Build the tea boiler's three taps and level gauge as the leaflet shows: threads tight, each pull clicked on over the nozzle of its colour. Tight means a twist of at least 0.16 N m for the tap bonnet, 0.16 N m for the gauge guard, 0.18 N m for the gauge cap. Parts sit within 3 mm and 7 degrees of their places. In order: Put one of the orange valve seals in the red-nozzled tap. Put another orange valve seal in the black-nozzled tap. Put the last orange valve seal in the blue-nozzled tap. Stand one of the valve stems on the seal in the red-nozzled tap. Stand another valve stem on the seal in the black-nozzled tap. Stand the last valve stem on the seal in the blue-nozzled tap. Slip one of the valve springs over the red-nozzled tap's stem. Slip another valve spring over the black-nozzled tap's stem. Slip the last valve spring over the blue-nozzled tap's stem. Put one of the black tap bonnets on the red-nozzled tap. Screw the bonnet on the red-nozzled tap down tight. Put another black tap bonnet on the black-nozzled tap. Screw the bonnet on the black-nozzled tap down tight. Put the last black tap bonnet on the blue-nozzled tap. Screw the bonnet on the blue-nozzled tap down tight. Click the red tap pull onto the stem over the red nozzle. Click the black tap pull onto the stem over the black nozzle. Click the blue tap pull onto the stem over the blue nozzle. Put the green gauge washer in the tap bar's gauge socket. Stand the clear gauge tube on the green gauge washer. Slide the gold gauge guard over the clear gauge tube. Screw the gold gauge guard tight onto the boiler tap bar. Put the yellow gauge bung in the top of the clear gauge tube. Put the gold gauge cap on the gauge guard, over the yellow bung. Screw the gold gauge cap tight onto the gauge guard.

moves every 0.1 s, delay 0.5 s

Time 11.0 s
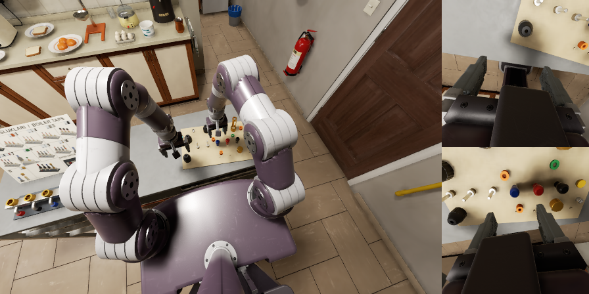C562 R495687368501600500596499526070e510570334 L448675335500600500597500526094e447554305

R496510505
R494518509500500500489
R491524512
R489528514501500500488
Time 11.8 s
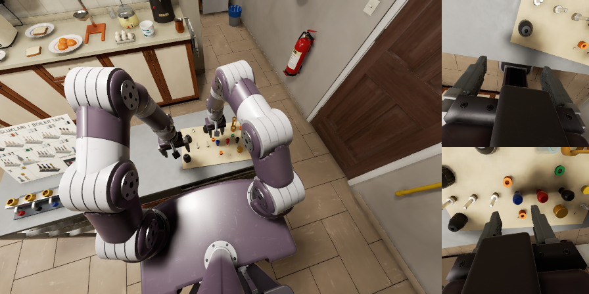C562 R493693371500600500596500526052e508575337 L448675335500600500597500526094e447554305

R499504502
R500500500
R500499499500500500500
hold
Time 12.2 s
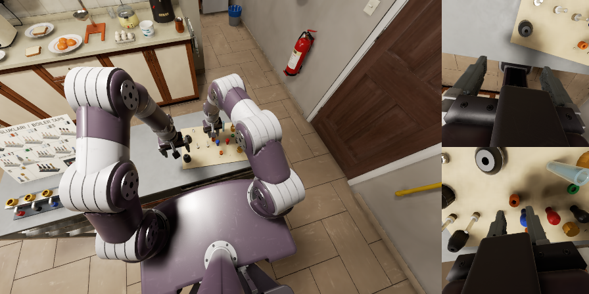C562 R488705377500600500596500527035e505588342 L448675335500600500597500526094e447554305

hold
R500503499
R501507499
R501512499
R501515499
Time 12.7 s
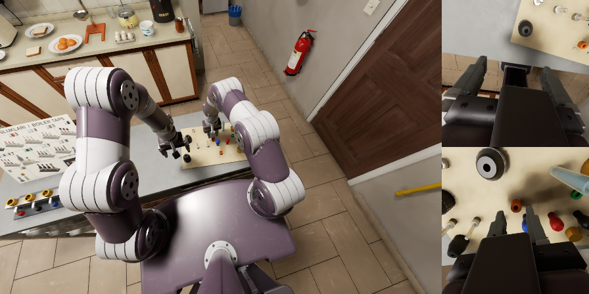C562 R487707378500600500596500527035e504592343 L448675335500600500597500526094e447554305

R501516498
R501515498
R500512498
R500507499
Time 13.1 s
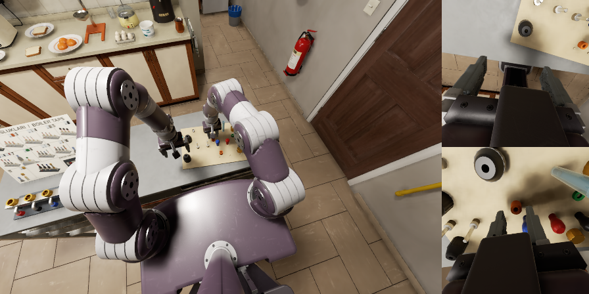C562 R488710378500600500596500527035e504593343 L448675335500600500597500526094e447554305

R500503499
hold
hold
R500499499500500499497
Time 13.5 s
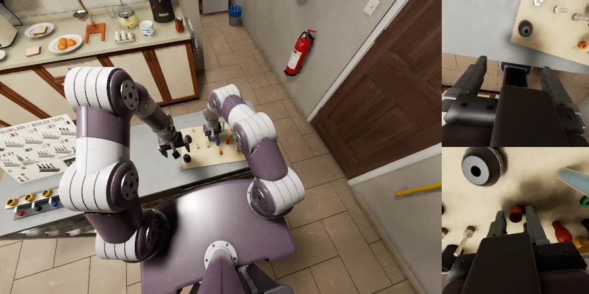C562 R488717378500600500596500527035e504600344 L448675335500600500597500526094e447554305

hold
R500499499500500500497
hold
R501499499501500500497
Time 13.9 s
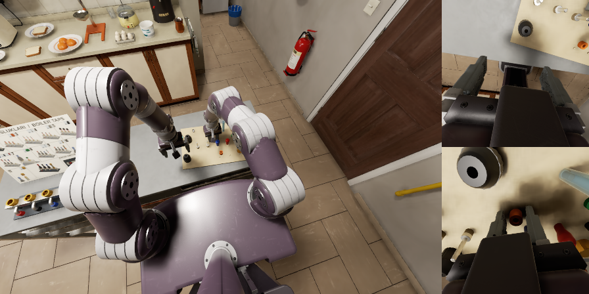C562 R488718378500600500596500527035e504602344 L448675335500600500597500526094e447554305

hold
R500499499500500500497
hold
R500499499500500500497
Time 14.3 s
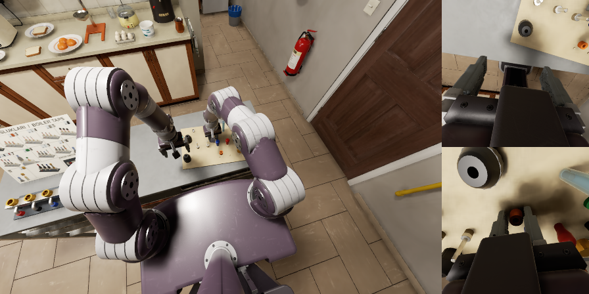C562 R488718378500600500596500527029e503602344 L448675335500600500597500526094e447554305

hold
R500499499500500500497
hold
hold
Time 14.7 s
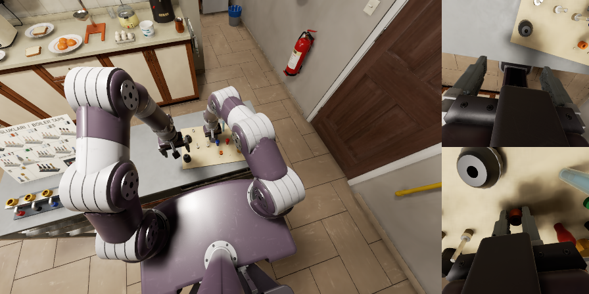C562 R488718378500600500596499526023e503602344 L448675335500600500597500526094e447554305

R501499499500500500497
hold
R500499499
hold
R500497499
R500488499 L503500500
R500477500 L507500502500500500496
R500465500 L511501503
R500457499 L513503503500499500497
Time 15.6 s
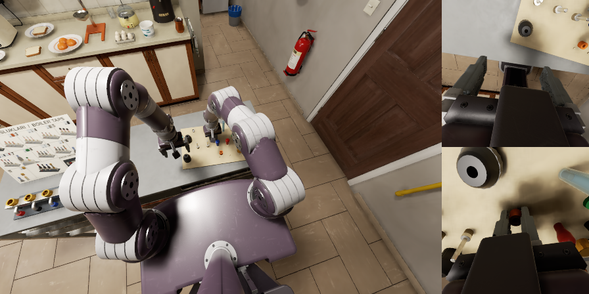C562 R488718378501600500596499526021e503602344 L448675335500600500597500526094e447554305

R500454499 L514503503
R502454498 L514503504501500500496
R509458496499500500500 L514503504
R517463494 L514504504500500500497
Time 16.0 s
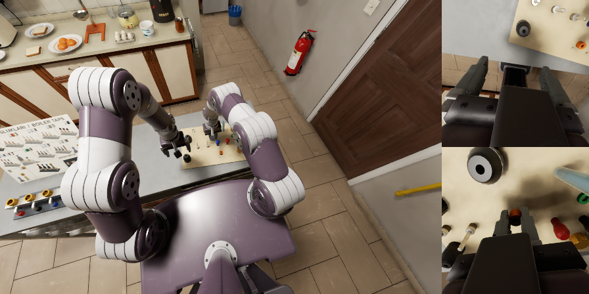C562 R488711378500600500596499526021e504597343 L450675336500600500597500526090e448555306

R527469492 L515504504
R534475490 L514503503500500500496
R538478489 L514503503
R540481488 L514504503501500499496
